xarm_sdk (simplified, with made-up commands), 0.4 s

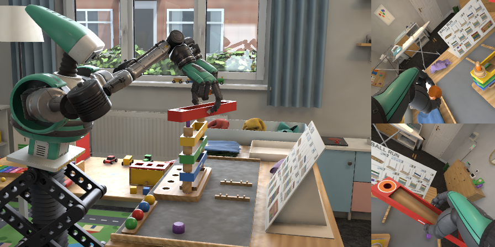R 593 -207 348, 2 5 -100, 91 -43 0, 44, tips 16 17 124, 24 76 125, 7 76 125, -10 43 56, -22 42 51. L 544 332 337, 0 1 -100, -98 18 0, 19, tips 15 -22 124, 15 -69 125, 6 -44 67, -10 -42 59, -21 -40 54. Base. Camera 731 -1541 549, -14 97 -19, 99 15 1
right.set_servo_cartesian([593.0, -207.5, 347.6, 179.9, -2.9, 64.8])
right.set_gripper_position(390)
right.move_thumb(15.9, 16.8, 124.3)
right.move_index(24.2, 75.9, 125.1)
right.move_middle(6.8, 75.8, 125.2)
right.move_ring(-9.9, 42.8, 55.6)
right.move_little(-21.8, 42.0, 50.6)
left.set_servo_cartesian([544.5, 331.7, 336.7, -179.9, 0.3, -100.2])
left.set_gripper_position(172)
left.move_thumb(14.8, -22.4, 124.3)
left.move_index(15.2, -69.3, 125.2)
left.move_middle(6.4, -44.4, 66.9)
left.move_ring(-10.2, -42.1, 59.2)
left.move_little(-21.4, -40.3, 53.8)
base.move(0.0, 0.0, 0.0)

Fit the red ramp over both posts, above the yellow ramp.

right.set_servo_cartesian([577.2, -146.3, 354.6, 180.0, -3.0, 74.2])
right.set_gripper_position(260)
right.move_thumb(18.8, 47.9, 116.2)
right.move_index(22.6, 61.1, 122.3)
right.move_middle(5.8, 61.3, 120.6)
right.move_ring(-10.1, 42.6, 55.7)
right.move_little(-21.2, 41.6, 51.0)
left.set_servo_cartesian([544.0, 331.8, 336.5, -179.9, 0.3, -100.2])
left.set_gripper_position(41)
left.move_thumb(15.3, -27.3, 123.4)
left.move_index(15.7, -64.5, 124.3)
left.move_middle(6.4, -44.4, 66.7)
left.move_ring(-10.3, -42.2, 59.1)
left.move_little(-21.0, -40.2, 53.9)
base.move(0.1, 0.0, 0.0)
